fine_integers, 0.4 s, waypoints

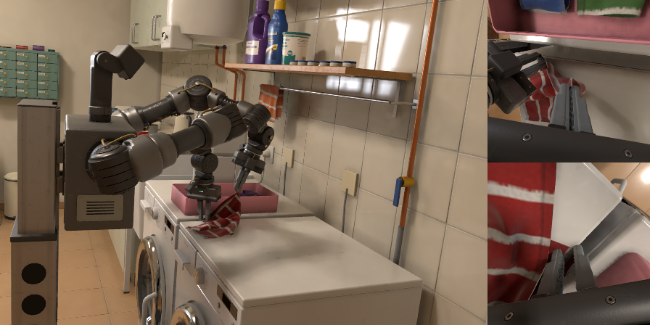R 425 142 864, 9 9 -99, -79 61 -2, 14. L 544 145 976, -34 0 -94, 93 -14 -34, 2. Base. Camera -46 -1429 1375, 35 92 -18, 94 -34 8
42502,14238,86438,-13369,27078,564,1438,54393,14509,97637,-21772,-18958,3873,183,0,0,0

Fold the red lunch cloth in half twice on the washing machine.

42698,14178,86422,-13517,27518,1351,1447,54415,14510,97628,-21760,-18953,3884,0,2,0,-4
